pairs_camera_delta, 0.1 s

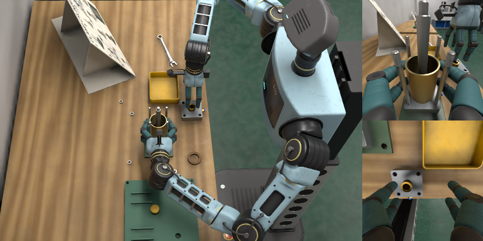R 38 -101 1696, -5 54 84, -6 -84 54, 92, tips 18 -54 131, 19 54 131, -19 54 131, -19 -54 131. L -77 18 1587, -7 -68 73, 100 -3 7, 50, tips 19 33 131, 19 -33 131, -19 -33 131, -19 33 131. Base. Camera 1447, 5 -54 -84

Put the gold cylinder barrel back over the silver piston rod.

R: position x=+0 y=+4 z=+0 grip=+1 index index_x=+0 index_y=+0 index_z=+0 middle middle_x=+0 middle_y=+0 middle_z=+0 ring ring_x=+0 ring_y=+0 ring_z=+0 | L: position x=+0 y=+0 z=+0 rotation rx=+0.2 ry=+0.0 rz=+0.0 grip=-15 thumb thumb_x=+0 thumb_y=-11 thumb_z=-2 index index_x=+0 index_y=+19 index_z=-5 middle middle_x=+0 middle_y=+18 middle_z=-5 ring ring_x=+0 ring_y=-18 ring_z=-4 | base forward=+0 left=+0 turn_left=+0.0
